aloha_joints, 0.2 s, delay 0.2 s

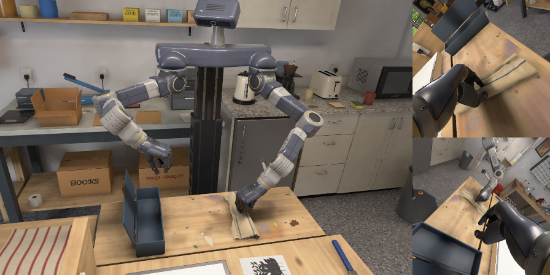R joints 60 80 -76 70 118 -92 -79, 488 -291 237, 0 9 -100, 0 100 9, 5, tips 15 32 125, 16 61 125, 6 44 74, -10 40 66, -22 39 60. L joints 28 63 -95 67 100 -54 -63, 496 27 30, 0 0 -100, 1 100 0, 3, tips 16 -34 123, 16 -61 125, 6 -44 63, -10 -41 57, -22 -41 52. Torso joints 671. Base. Camera 1336 -342 777, -87 21 -44, 21 98 5
[0.493, 1.107, -1.656, 1.170, 1.751, -0.939, -1.092, 0.03, 0.016, -0.034, 0.123, 0.016, -0.061, 0.125, 0.006, -0.044, 0.063, -0.010, -0.041, 0.057, -0.022, -0.041, 0.052, 1.053, 1.403, -1.329, 1.215, 2.054, -1.613, -1.376, 0.05, 0.015, 0.032, 0.125, 0.016, 0.061, 0.125, 0.006, 0.044, 0.074, -0.010, 0.040, 0.066, -0.022, 0.039, 0.060, 0.671, 0.000, 0.000, 0.000]

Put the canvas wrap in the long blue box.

[0.503, 1.147, -1.664, 1.209, 1.767, -0.945, -1.058, 0.00, 0.016, -0.041, 0.122, 0.017, -0.052, 0.122, 0.006, -0.045, 0.063, -0.010, -0.043, 0.056, -0.021, -0.041, 0.051, 1.053, 1.404, -1.328, 1.216, 2.054, -1.613, -1.375, 0.05, 0.015, 0.032, 0.125, 0.016, 0.061, 0.125, 0.006, 0.044, 0.074, -0.010, 0.040, 0.067, -0.021, 0.038, 0.059, 0.671, 0.000, 0.000, 0.000]
